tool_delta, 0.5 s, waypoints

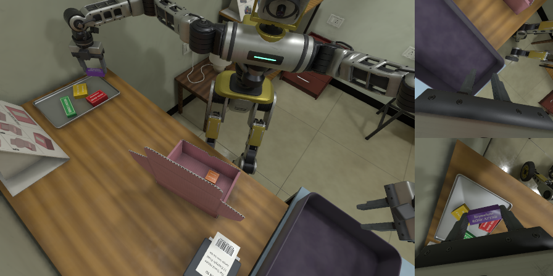R -425 614 757, -1 100 0, 100 1 5, 69. L 438 475 128, -20 97 13, 12 -11 99, 35. Base. Camera 1500, 9 82 57, 99 -11 0

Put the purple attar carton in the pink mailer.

R358645478499499468494 L500500501 B500500500
